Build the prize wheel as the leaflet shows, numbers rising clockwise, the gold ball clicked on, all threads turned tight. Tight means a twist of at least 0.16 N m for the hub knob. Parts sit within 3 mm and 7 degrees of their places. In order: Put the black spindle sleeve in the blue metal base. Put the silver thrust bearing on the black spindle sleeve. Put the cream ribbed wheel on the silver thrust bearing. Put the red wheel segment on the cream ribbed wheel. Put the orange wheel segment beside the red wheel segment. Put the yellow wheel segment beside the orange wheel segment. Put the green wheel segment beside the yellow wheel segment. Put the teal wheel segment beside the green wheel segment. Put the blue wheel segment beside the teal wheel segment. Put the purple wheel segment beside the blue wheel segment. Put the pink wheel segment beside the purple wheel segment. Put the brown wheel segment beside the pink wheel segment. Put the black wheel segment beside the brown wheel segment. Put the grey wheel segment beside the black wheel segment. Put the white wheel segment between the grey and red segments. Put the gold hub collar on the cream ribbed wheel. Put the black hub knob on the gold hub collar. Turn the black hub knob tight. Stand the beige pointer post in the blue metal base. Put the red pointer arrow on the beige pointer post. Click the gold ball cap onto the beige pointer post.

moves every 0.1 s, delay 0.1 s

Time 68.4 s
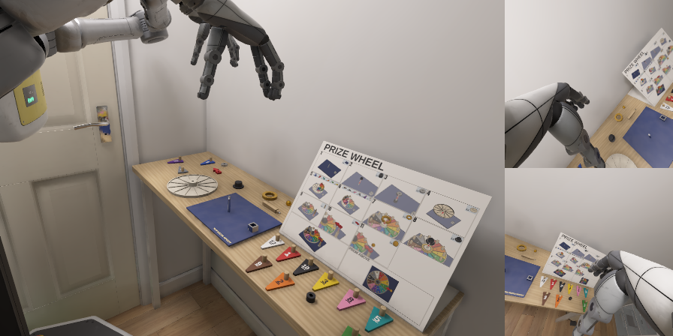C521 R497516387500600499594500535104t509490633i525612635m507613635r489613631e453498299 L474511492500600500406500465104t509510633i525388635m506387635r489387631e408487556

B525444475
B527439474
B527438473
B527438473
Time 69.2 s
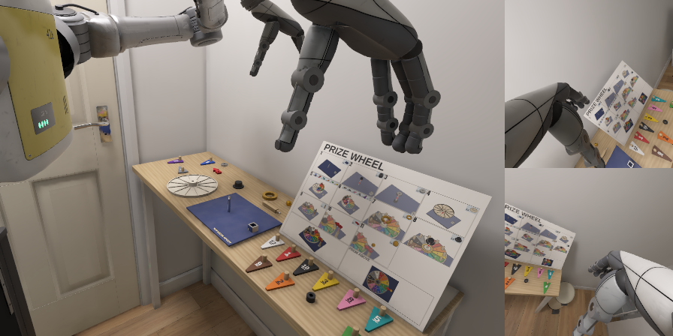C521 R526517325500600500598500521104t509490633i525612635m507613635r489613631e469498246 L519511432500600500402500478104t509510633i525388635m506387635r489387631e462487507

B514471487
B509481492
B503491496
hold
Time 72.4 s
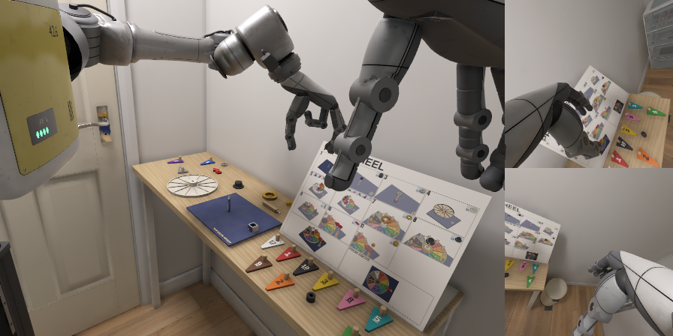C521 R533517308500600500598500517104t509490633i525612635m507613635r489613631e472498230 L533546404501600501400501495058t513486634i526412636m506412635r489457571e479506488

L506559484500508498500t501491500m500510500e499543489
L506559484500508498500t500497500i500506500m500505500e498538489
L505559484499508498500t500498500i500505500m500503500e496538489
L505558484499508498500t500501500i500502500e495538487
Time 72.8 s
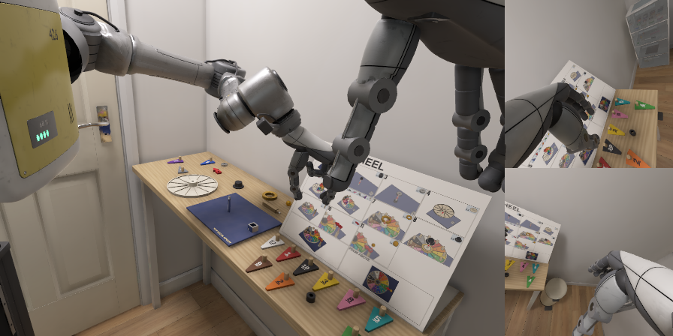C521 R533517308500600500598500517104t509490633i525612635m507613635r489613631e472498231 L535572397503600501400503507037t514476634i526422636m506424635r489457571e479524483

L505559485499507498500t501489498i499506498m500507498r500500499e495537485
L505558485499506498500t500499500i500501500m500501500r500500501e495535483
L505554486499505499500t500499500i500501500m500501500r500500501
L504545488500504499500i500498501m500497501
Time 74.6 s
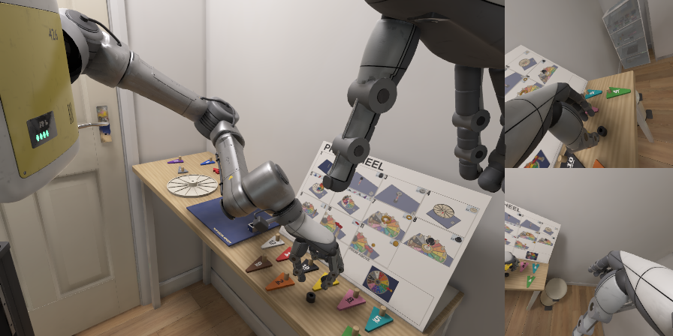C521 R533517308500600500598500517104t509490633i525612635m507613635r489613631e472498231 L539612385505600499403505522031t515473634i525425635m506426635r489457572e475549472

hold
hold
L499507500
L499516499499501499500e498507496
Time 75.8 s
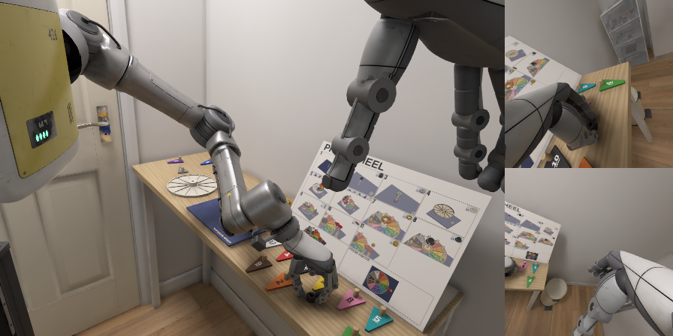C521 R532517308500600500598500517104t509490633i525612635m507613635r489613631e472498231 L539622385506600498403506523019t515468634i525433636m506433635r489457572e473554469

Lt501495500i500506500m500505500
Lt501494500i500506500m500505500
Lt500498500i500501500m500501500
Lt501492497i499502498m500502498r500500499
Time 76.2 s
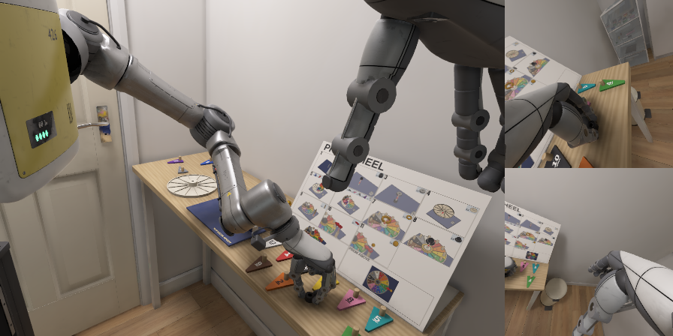C521 R532517308500600500598500517104t509490633i525612635m507613635r489613631e472499231 L539622385505600498403506523014t515468635i526438636m506438636r489457572e473554469

L499501501t501487496i499505498m500505497r500500497
L499497501t502484495i499507497m500506497
L499490501t501485495m500506497r500500497
L499478501t501485496i498508497m500507497r500500497
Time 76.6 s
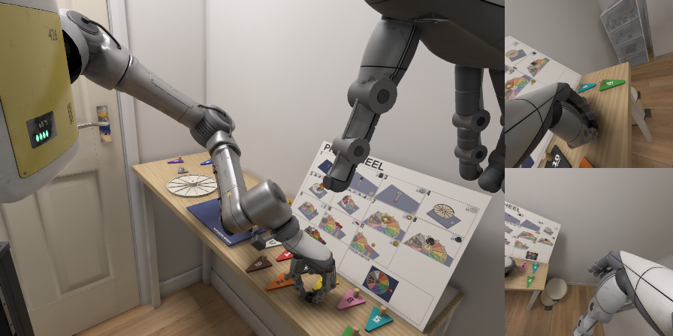C521 R533517308500600500598500517104t509490633i525612635m507613635r489613631e472499231 L539622385505600498403506523012t516466634i526438635m507438635r489457569e473554470

L497465503t501486496r500500497e508480509
L492451510t501486496r500500497e508470518
L487443519t501485496r500500497e503465528
L477452534t501485496r500499497e489469538
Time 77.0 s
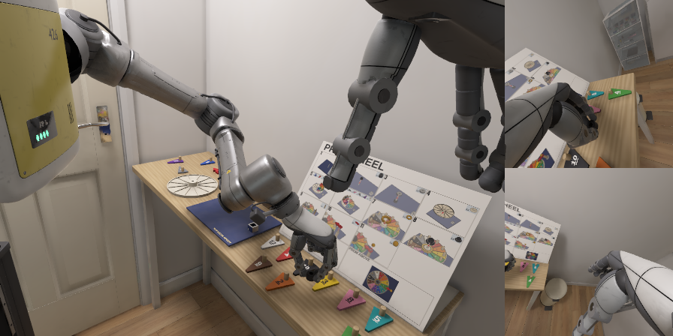C521 R533517308500600500598500517104t509490633i525612635m507613635r489613631e472498231 L538606387506600498403506523012t516466634i526438635m507438635r489456565e475547474

L468467547t501485496r500499497e474475547
L462484556t501485496r500499497e461481550
L460494559t501485495r500499498e453484549
L459500559t501485495e447483546
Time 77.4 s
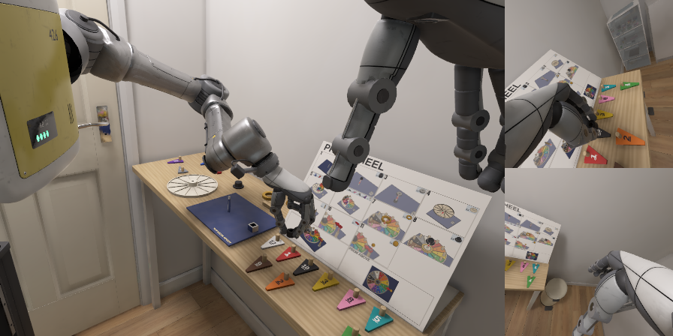C521 R533517308500600500598500517104t509490633i525612635m507613635r489613631e472499231 L526594407506600498403507522012t516466634i526438635m507438635r489455561e466536493

L459501559t501485495r500498499e443479543
L459501559t501486496e440475539
L459501559t501486496e437473534
L459501559t501486496e437467528
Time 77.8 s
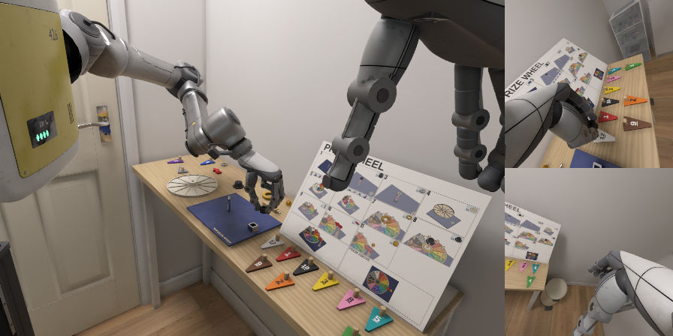C521 R533517308500600500598500517104t509490633i525612635m507613635r489613631e472499231 L509594435506600498403506523012t516466634i526438635m507438635r489453560e436525517

L460500559t501485496e438462522
L460501559t501485496e439460516
L461502556t501485496e443461510
L466506548t501485496e456469504
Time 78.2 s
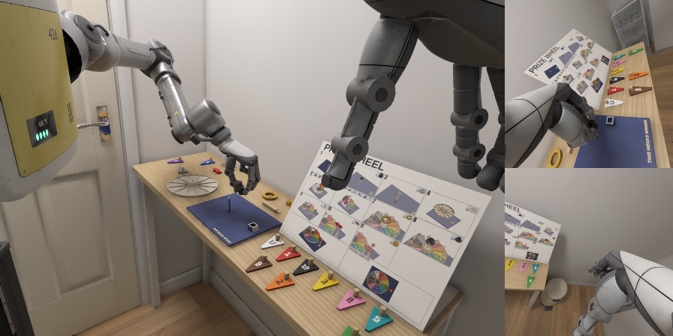C521 R532517308500600500598500517104t509490633i525612635m507613635r489613631e472498231 L495595457506600498403506523012t516466634i526438635m507438635r489453560e416513524

L473510538t501485495
L484512523t501485495
L493513509t501485495
L499509501t501486496
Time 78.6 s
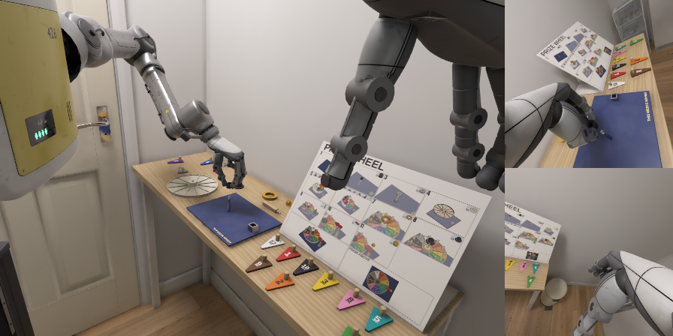C521 R532517308500600500598500517104t509490633i525612635m507613635r489613631e472498231 L487599471506600498403506523012t516466634i526438635m507438635r489453560e401504526

L500505500t501486496
Lt501486496
Lt501485496
Lt501485496
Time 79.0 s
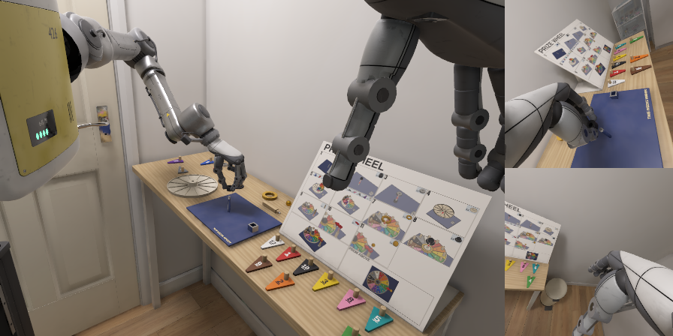C521 R533517308500600500598500517104t509490633i525612635m507613635r489613631e472498231 L487601472506600498403506523012t516466634i526438635m507438635r489453560e401506526

Lt501485496
L499500499t501485495
Lt501485495
Lt501485495
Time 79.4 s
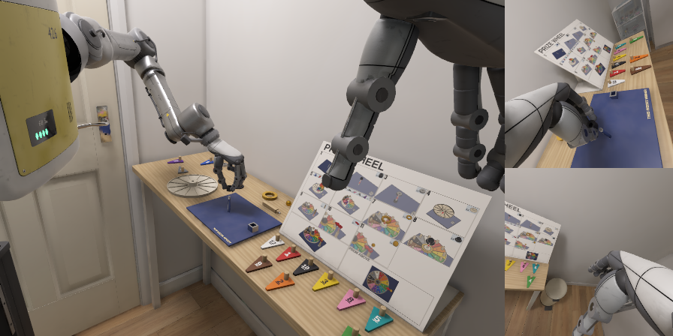C521 R533517308500600500598500517104t509490633i525612635m507613635r489613631e472498231 L487601471506600498403506523012t516466634i526438635m507438635r489453560e402506526

Lt501486496
Lt501486496
L499499500t501485496
L499502499501500501500t502481494i498510497m499509496
L500507497502500504500t502480494m499510496
L500509496503500504500t502480493
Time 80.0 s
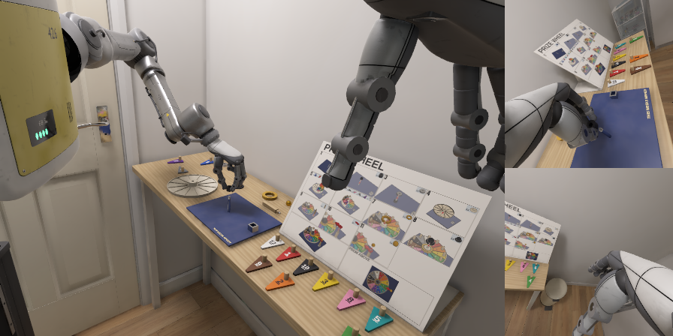C521 R532517308500600500598500517104t509490633i525612635m507613635r489613631e472498231 L487601471505600499403505523012t516465634i526438635m507438635r489453560e402506526

L499508497t502480493
L499506498t502480493
L500505500t501480494i498511496
L500505501t501481494
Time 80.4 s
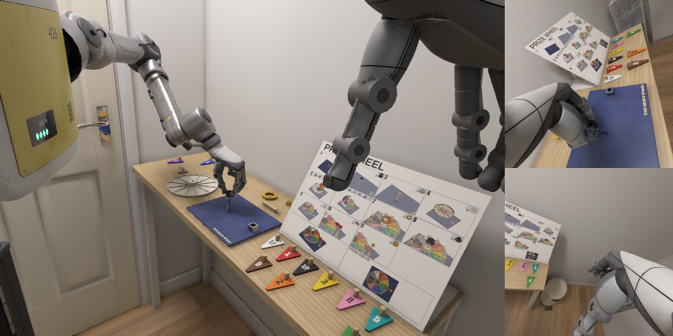C521 R533517308500600500598500517104t509490633i525612635m507613635r489613631e472498231 L487605470502600502403501523011t516465634i526437636m506438635r489453560e405510526

L499506500t501481494
L499505500t501480493
Lt501480493
Lt501480493
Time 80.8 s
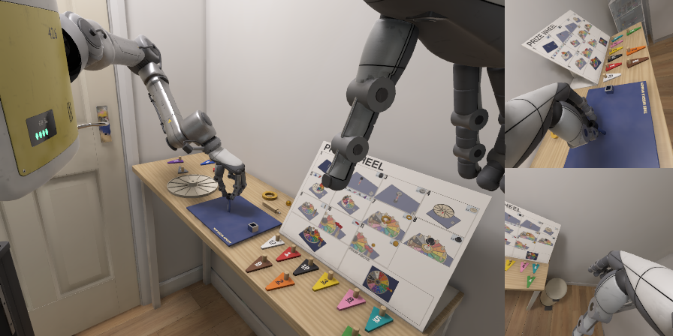C521 R533517308500600500598500517104t509490633i525612635m507613635r489613631e472498231 L487608471502600502403501523011t516465634i526438636m506438635r489453560e405511525

Lt501480493
Lt501480493
Lt501480493
Lt501480493
Lt501481493
Lt501481493
Lt501481494
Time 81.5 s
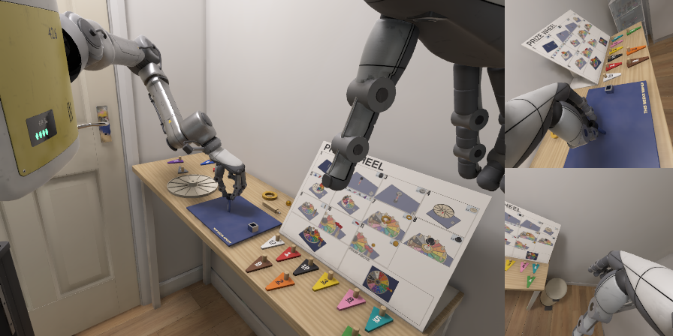C521 R532517308500600500598500517104t509490633i525612635m507613635r489613631e472498231 L487608471502600502403501523011t516465634i526438636m506438635r489453560e405511525

Lt501480494
L499500499t501480494
Lt501480493
Lt501480493
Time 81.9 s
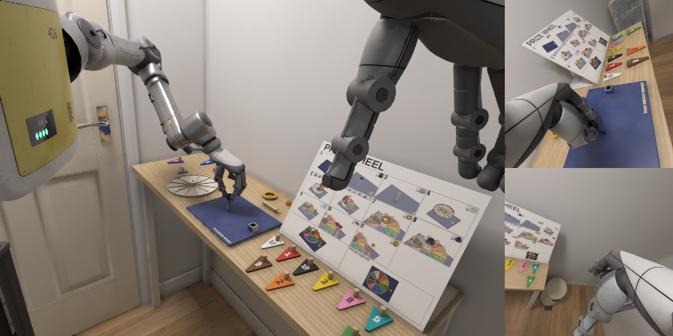C521 R532517308500600500598500517104t509490633i525612635m507613635r489613631e472498231 L487608470502600502403501523011t516465634i526438636m506438635r489453560e405511525

L499499499t501480493
Lt501480493
L499500499t501480493
L499505500t501480493
L499510500t501480493
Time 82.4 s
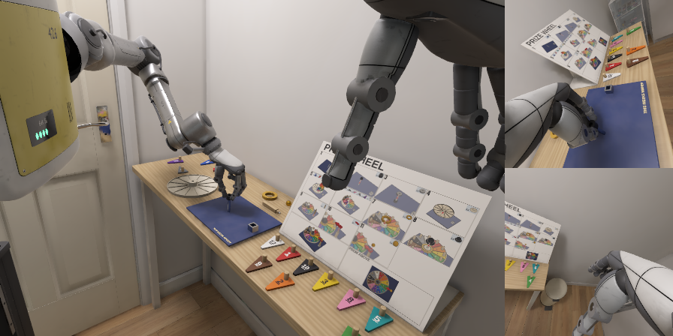C521 R532517308500600500598500517104t509490633i525612635m507613635r489613631e472498231 L487608470502600502403501523011t516465634i526438636m506438635r489453560e405512525

L500516500t501480493
L500519499t501480493
L500518499t501480493m500509496
L500515500t501480493e507511498
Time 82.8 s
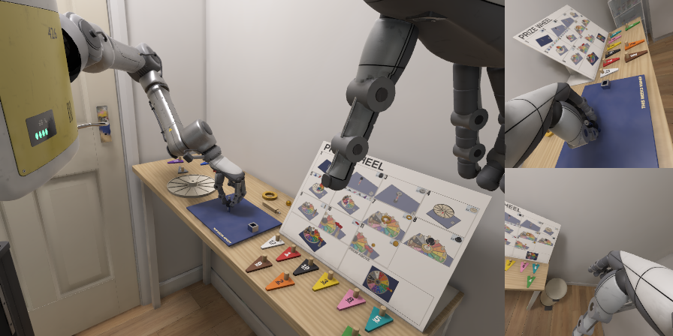C521 R532517308500600500598500517104t509490633i525612635m507613635r489613631e472498231 L487615470502600502403501523011t516466634i526439636m506439635r489453560e406517525

L499512500t501479493m500508496e504508499
L499507499t501484495i498507497m499506497
L499503499t500494499i499502499m500502499
Lt500501500i500499500m500499500
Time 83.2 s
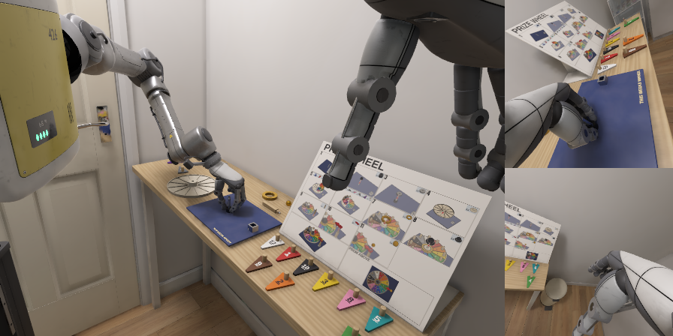C521 R533517308500600500598500517104t509490633i525612635m507613635r489613631e472499231 L487620470502600502403501523012t516466634i526438635m506438635r489453560e407521524

hold
L499498500i500499500m500499500
L499493500t500500499i500499500m500499500
L499487500t500502500i500497500m500497500
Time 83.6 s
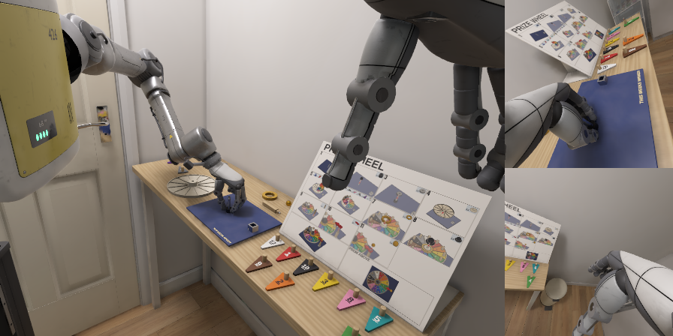C521 R533517308500600500598500517104t509490633i525612635m507613635r489613631e472499231 L487619470502600502403501523015t515468635i526437636m507437636r489453560e407521524

L499478500t499506500i500491500m500491500r500501503
L499471500t499505500i500492500m500493500r500503506
L499470500t500502500i500495500r500503507
L499475500t500498500r500502507
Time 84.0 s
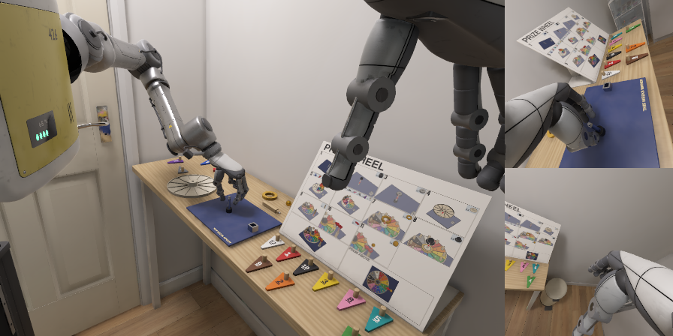C521 R532517308500600500598500517104t509490633i525612635m507613635r489613631e472499231 L487610471502600502403501523028t515473634i526429636m507429635r489455565e406514525

L499485500t501497500
L499494499r500500503
hold
Lr500500501
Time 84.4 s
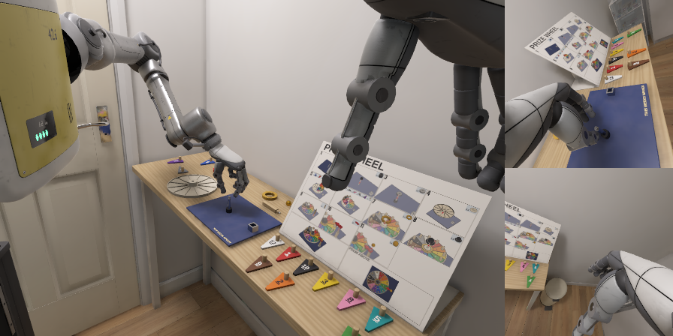C521 R533517308500600500598500517104t509490633i525612635m507613635r489613631e472499231 L487605470502600502403501523026t515470634i526428636m507429635r489457571e405509526

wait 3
Lt500497500i500495501m500499500
Lt503483499i502477501m500487503r500501507
Lt508455489i503443490m500451503r498491536
Lt513437474i503431475m499431492r495447558
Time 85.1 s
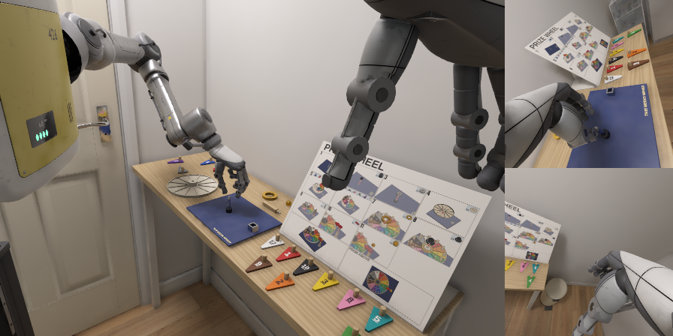C521 R532517308500600500598500517104t509490633i525612635m507613635r489613631e472499231 L487605470502600502403501523028t517461634i527413637m507421638r489458576e405509526

Lt511447472i500449474m498428474r492399535
Lt507468477i499475481m498457476r494402499
Lt503489490m499481486r498443479
Lt501498498i499501501m499497498
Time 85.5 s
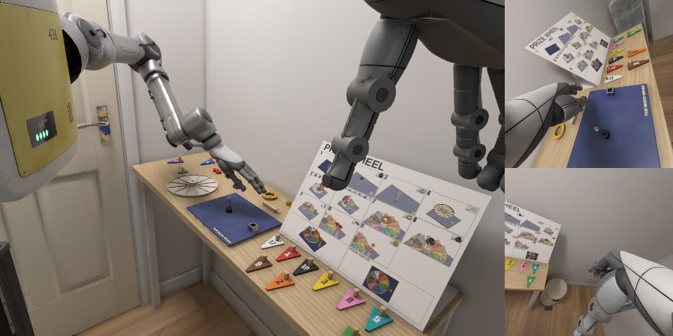C521 R533517308500600500598500517104t509490633i525612635m507613635r489613631e472499231 L487605470502600502403501523038t529400606i528350610m505341617r481357618e405509526

Lt499506502i493524519m499520512r500506504
Lt497521498i490561529m499577516r502550519
Lt495541488i492584521m501605480r506595497
Lt494545482i498572506m503584452r507592457
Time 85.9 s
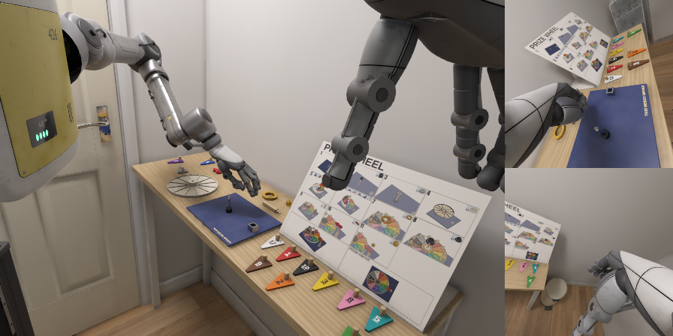C521 R533517308500600500598500517104t509490633i525612635m507613635r489613631e472499231 L487605470502600502403501523003t528411605i519390635m504393635r483382628e405509526

Lt496532483i501539498m502536450r505553447
Lm501507476
Li500502499r501502491
Lt500502498i500505498r500500494
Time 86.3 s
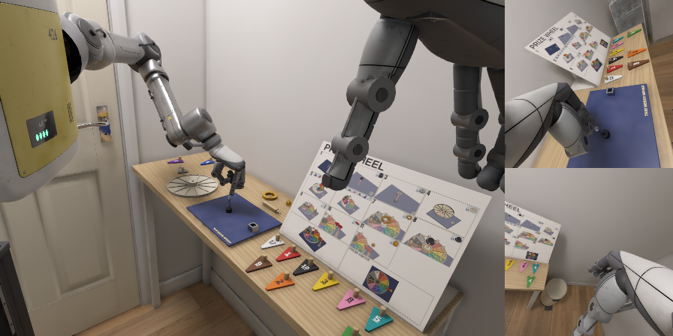C521 R532517308500600500598500517104t509490633i525612635m507613635r489613631e472499231 L487605470502600502403501523000t523451588i518443636m506453581r489457577e405509526

L499497500t500501499r500499495
L499494500r500499496
L498489505500498500500
L497485514499495500500i500498501
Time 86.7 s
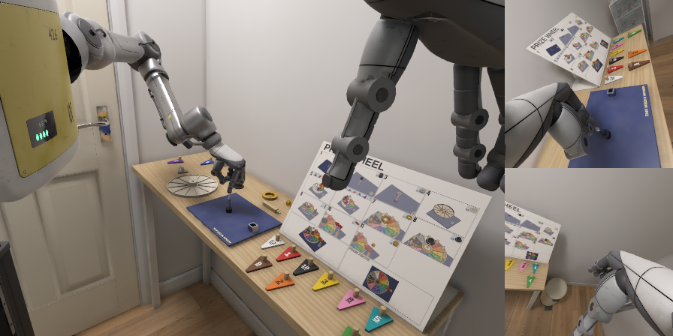C521 R533517308500600500598500517104t509490633i525612635m507613635r489613631e472499231 L487603471502600502403501522000t522453587i519451634m506453580r489456572e405508526

L494487530497489499500
L490496549495480499500
L486504561493473497500
L486508565492468496500e478493497
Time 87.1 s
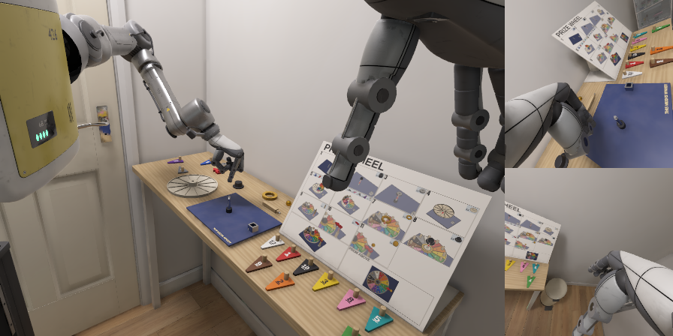C521 R533517308500600500598500517104t509490633i525612635m507613635r489613631e472499231 L485600486502600497400502501000t522453587i519449634m506453580r489456571e398501526

L486509563493466495500e482496498
L487509559493464494500e486502498
L487509555494464492500e488508498
L487509552495464491500
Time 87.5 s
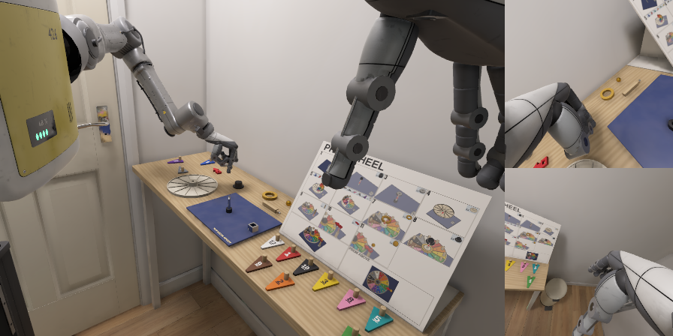C521 R533517308500600500598500517104t509490633i525612635m507613635r489613631e472499231 L481604514515598489415507448000t522452587i519449634m506453580r489456571e388499525

L487508551497464491500
L487509551498463491500
L488509550499463491500
L488509551500464491500e503523500
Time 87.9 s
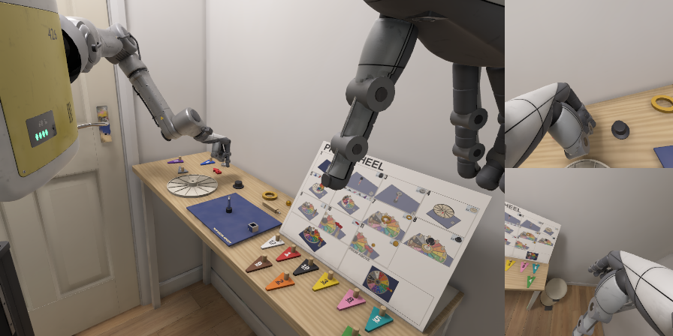C521 R532517308500600500598500517104t509490633i525612635m507613635r489613631e472499231 L479607534530595494448511415000t522452587i519449634m506453580r489456571e386503525

L488509552501464491500e502527499
L489510555503463491500e499542496
L489510555504465492500e493555491
L488510554504469493500e494560487
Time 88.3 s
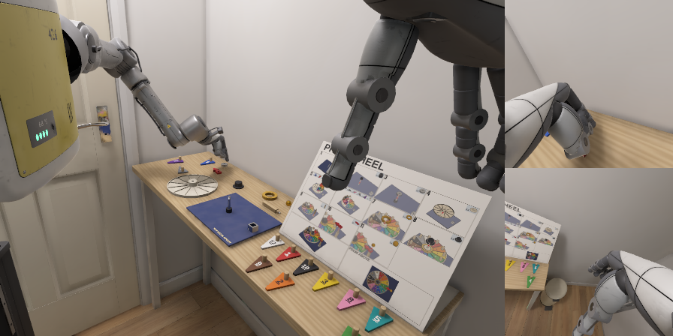C521 R533517308500600500598500517104t509490633i525612635m507613635r489613631e472499231 L476611558541590513498516401000t522452587i519449634m506453580r489456571e385514524

L488510549504475495500e501553487
L491508539503482497500e505544488
L495505526503488498500e506532490
L497503514502493499500e506520494
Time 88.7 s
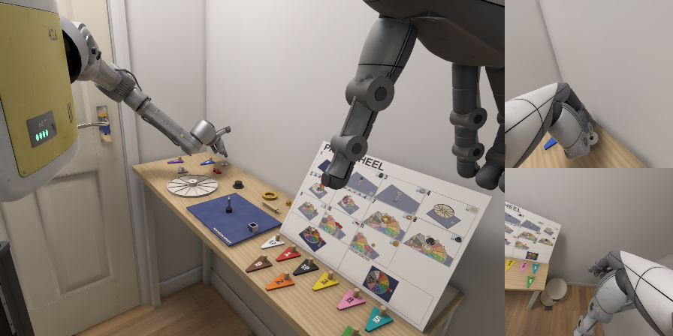C521 R532517308500600500598500517104t509490633i525612635m507613635r489613631e472499231 L473614578541587529530518406000t522452587i519449634m506453580r489456571e384534520

L499501506
hold
hold
hold
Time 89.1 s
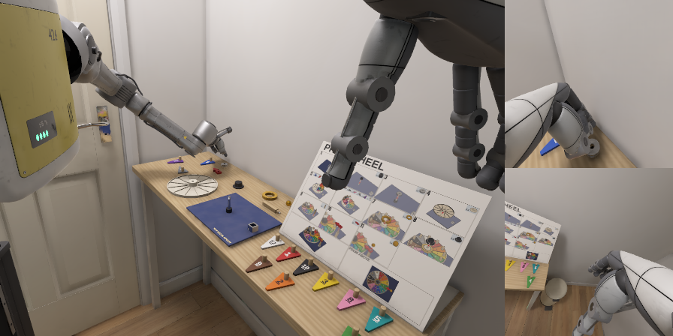C521 R532517308500600500598500517104t509490633i525612635m507613635r489613631e472499231 L472615581540586532533519408000t522452587i519449634m506453580r489456571e385539518

hold
hold
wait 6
L503505499
L507512500
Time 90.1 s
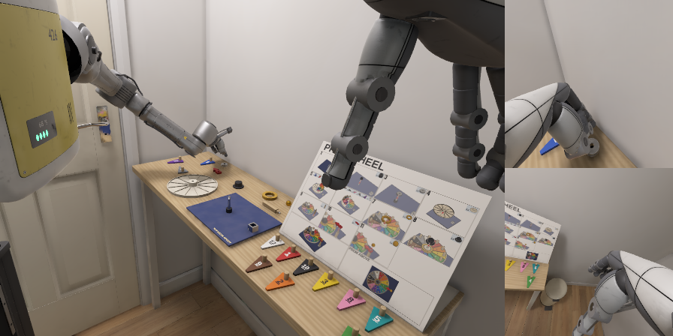C521 R532517308500600500598500517104t509490633i525612635m507613635r489613631e472499231 L472615581540586532533519408000t522452587i519449634m506453580r489456571e385540518

L505516500
L502515500
L499511499
L498507498
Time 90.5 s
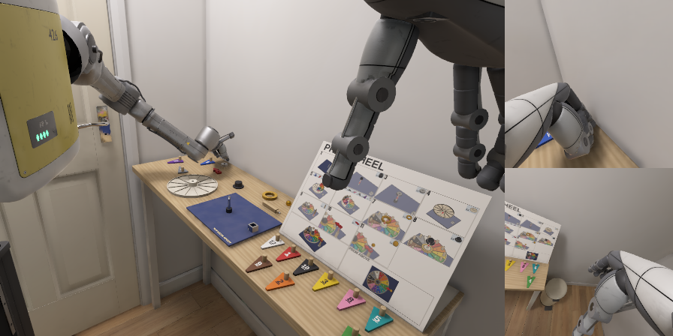C521 R533517308500600500598500517104t509490633i525612635m507613635r489613631e472499231 L475621581540586532533519408000t522452587i519449634m506453580r489456571e388544516

L497504496
L496501492
L494499488
L493499487
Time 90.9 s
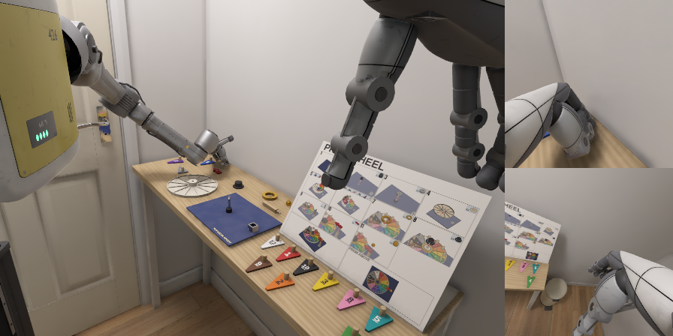C521 R532517308500600500598500517104t509490633i525612635m507613635r489613631e472499231 L474623580540586532533519408000t522452587i519448635m506453580r489456571e387546515

L494499488i499500500e492506495
L495499490e493508494
L497495494
L499491499
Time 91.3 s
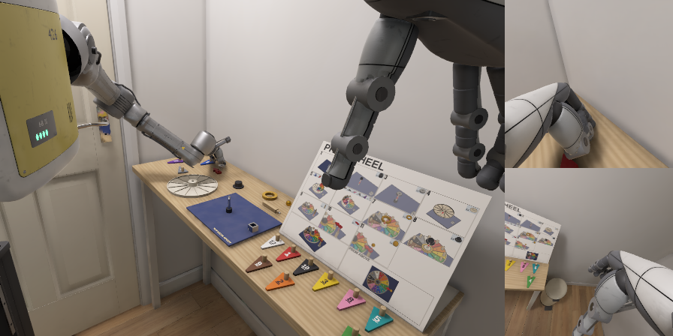C521 R532517308500600500598500517104t509490633i525612635m507613635r489613631e472498231 L471623575540586532533519408000t522452587i519448635m506453580r489456571e383547514

L501485502
L500480502
L496474497
L491471493
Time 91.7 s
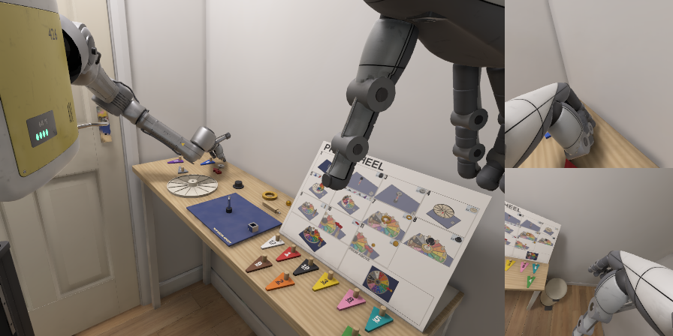C521 R533517308500600500598500517104t509490633i525612635m507613635r489613631e472499231 L471618576540586532533519408000t522452587i519448635m506453580r489456571e382544515

L490471492e488477507
L492476492e492479506
L495485495e496487504
Le499496501
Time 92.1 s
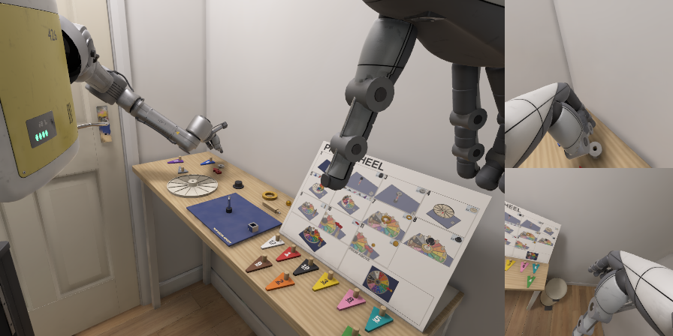C521 R532517308500600500598500517104t509490633i525612635m507613635r489613631e472499231 L468607573540586532533519408000t522452587i519448635m506453580r489456571e377535518

hold
hold
hold
hold
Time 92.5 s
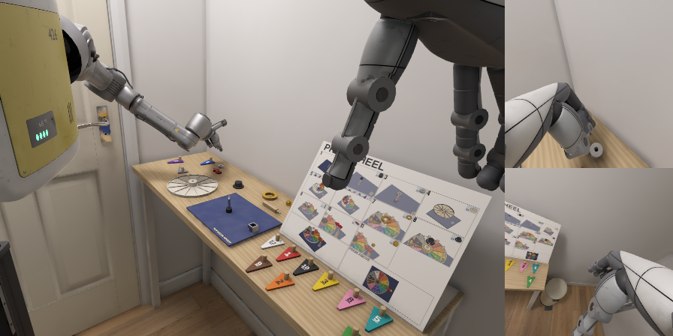C521 R533517308500600500598500517104t509490633i525612635m507613635r489613631e472499231 L468606573540586532533519408000t522452587i519448635m506453580r489456571e376534518

hold
Lt500500502i500497501
Lt498501519i498482504
Lt493519541i497461504
Lt489543544i498449500
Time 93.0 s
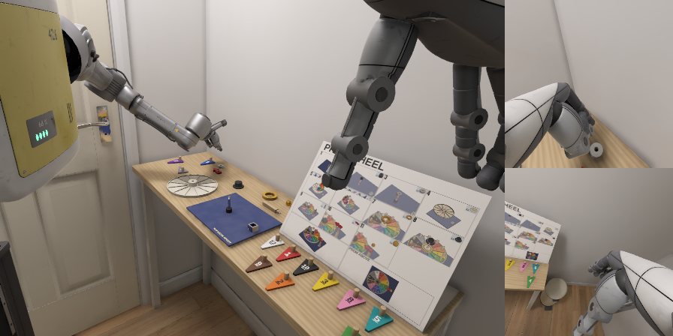C521 R532517308500600500598500517104t509490633i525612635m507613635r489613631e472499231 L468606573540586532533519408000t521452598i517438637m506453580r489456571e376534518

Lt489554526i500458496
Lt493538506
Lt497519498
Lt499507498
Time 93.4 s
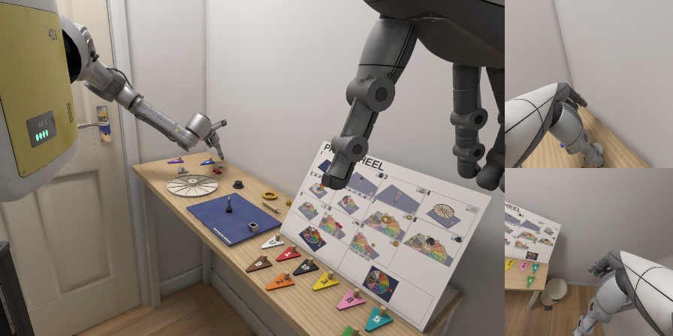C521 R532517308500600500598500517104t509490633i525612635m507613635r489613631e472499231 L468606573540586532533519408068t509505634i517389635m506453580r489456571e376534518

hold
L500501499499500502500t501494501i500503501
L501504499495502506500t502490501i500507501
L502508499490504512500t502489501i500510501
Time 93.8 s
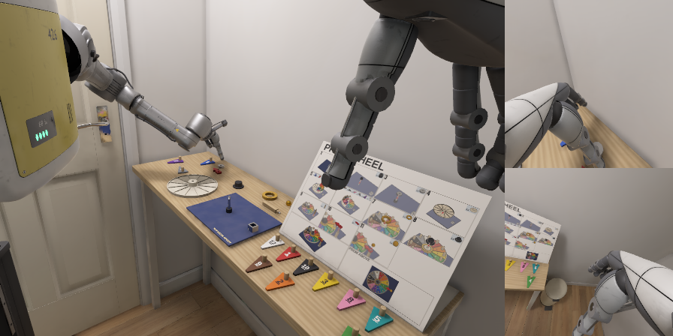C521 R532517308500600500598500517104t509490633i525612635m507613635r489613631e472499231 L468607572538587531533518407070t509507633i517390635m506453580r489456571e377534518

L504511499484506520500t501493500i500510500
L505512499482507523500i500510499
L505511498484507521500t500498499i499510496
L503509498488505516500t501495499i500510492e527498505
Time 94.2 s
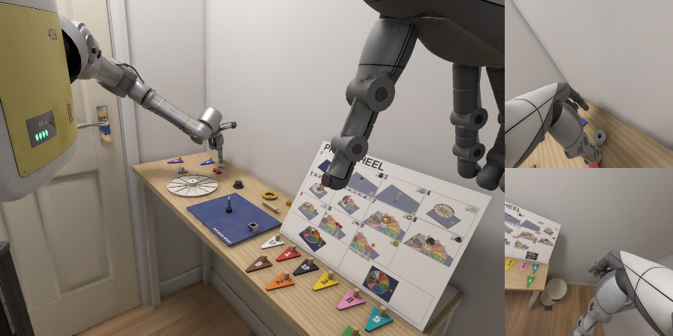C521 R533517308500600500598500517104t509490633i525612635m507613635r489613631e472499231 L469613571514599509521506402053t511498634i517405635m506453580r489456571e385530521

L501506498493503510500t502491496i500510490
L500502499497502505500t502490493i500509492
L499500499499501502500t503490490i500504495
Lt502491492i500504499
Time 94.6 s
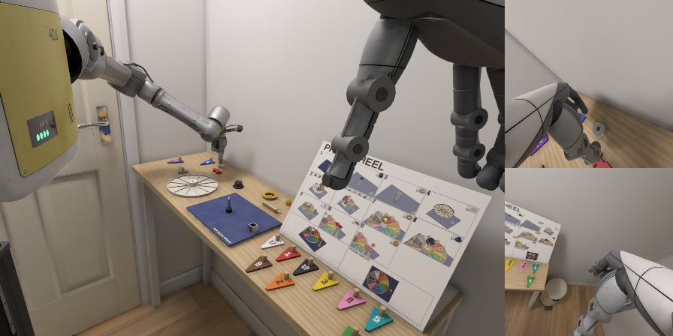C521 R532517308500600500598500517104t509490633i525612635m507613635r489613631e472499231 L469615571501600500516500401035t513487629i516418624m506453580r489456571e393530522

L499499499t501494497i500501499
L499499499500500500500t500498502i501504499m500500498r500500499
Lt499502500i500501500m500499500r500501500
Lt500499498r500500501
